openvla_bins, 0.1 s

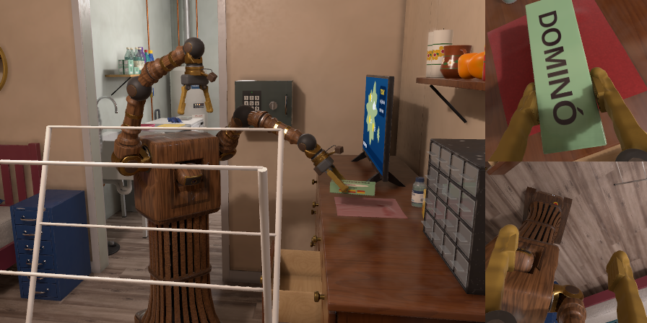R -164 -179 1514, 0 98 21, -80 12 -58, 100. L 379 88 1624, 66 75 -7, -32 19 -93, 53. Camera 1427, -1 -98 -20

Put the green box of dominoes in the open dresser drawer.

128 128 128 128 128 128 255 117 130 127 127 142 132 113
